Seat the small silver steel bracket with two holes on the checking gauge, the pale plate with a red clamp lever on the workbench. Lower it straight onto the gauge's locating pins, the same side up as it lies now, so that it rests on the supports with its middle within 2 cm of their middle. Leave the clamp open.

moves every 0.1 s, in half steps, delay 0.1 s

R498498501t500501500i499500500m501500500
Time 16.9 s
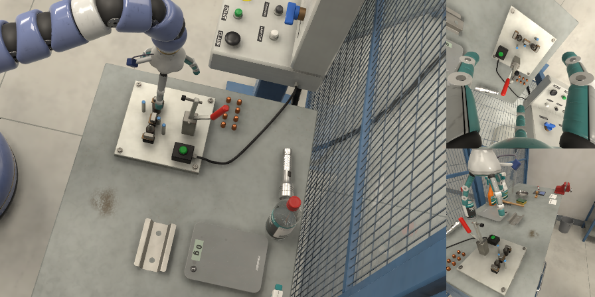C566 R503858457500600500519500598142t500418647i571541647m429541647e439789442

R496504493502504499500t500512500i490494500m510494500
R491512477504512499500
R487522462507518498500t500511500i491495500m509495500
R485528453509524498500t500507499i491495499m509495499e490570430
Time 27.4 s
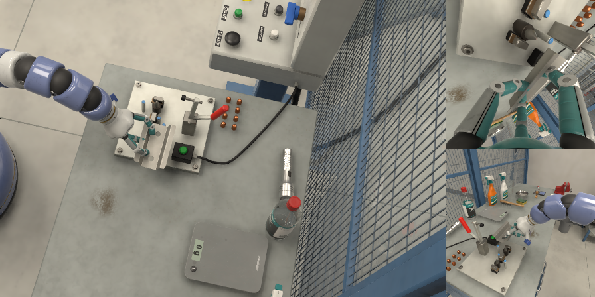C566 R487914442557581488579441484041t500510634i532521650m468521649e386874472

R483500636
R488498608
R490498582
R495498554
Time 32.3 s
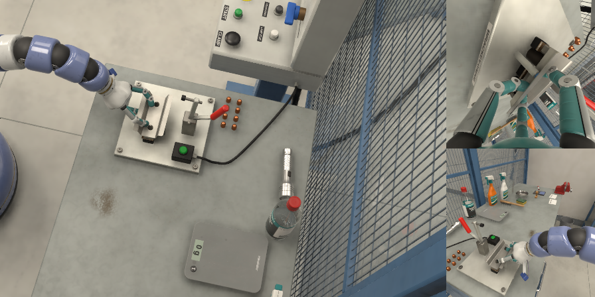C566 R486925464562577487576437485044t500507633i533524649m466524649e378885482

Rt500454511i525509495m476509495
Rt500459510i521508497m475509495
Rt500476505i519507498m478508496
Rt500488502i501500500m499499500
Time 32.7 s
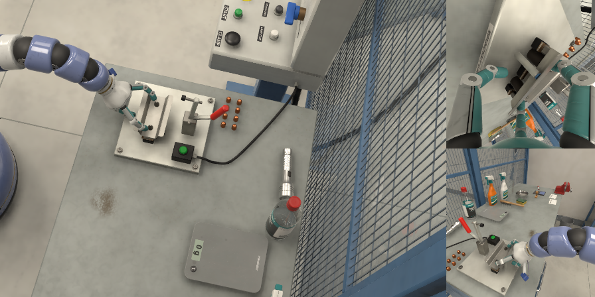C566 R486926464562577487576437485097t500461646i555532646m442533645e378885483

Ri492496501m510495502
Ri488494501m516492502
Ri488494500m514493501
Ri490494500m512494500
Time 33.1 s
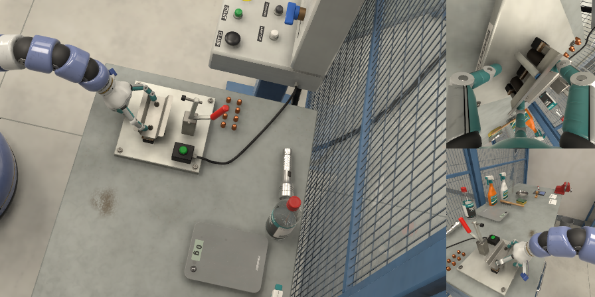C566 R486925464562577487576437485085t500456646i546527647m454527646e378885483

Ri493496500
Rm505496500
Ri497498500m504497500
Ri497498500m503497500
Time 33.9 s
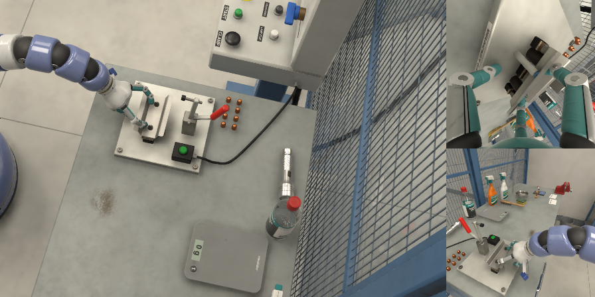C566 R486923464562578487576437485072t500455646i538522647m463522647e378883483

R493418504i501500500m500498500
R483406504m498501500
R466406504m498502500
R445420507
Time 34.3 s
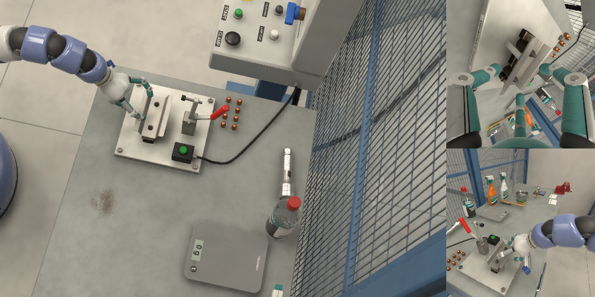C566 R484910464562577488576437485072t500455646i538522647m462521647e378877486

R431440512500500500500
R429456512
R437468511e462498530
R457480508e479506518
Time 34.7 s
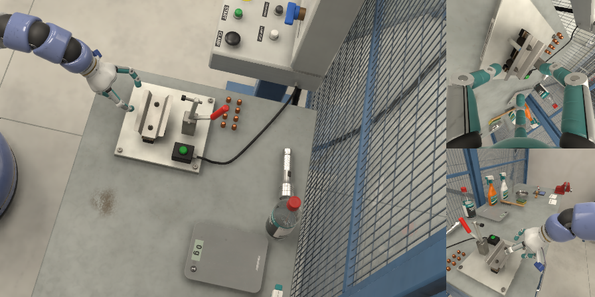C566 R474902466563577489576436485073t500455646i538522647m461522646e371872492

hold
hold
hold
R496498499
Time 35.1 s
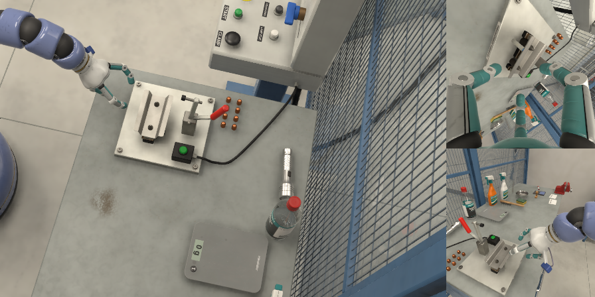C566 R471901466562577488576437485073t500455646i539522647m461522646e370873494

hold
R498498500
hold
R498498500
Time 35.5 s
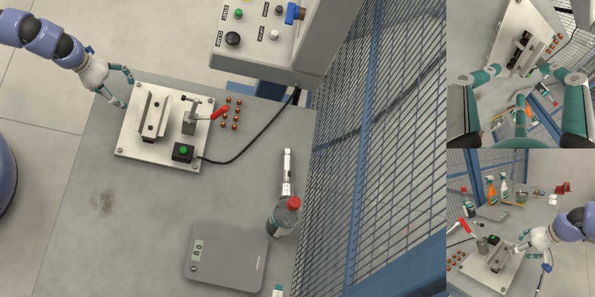C566 R471900466562577488576437485073t500455646i539522647m461522646e370873494

hold
hold
hold
hold
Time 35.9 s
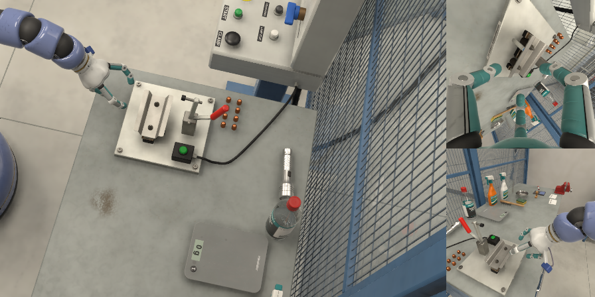C566 R471900466562577488576437485073t500455646i539522647m461522646e370873494

done
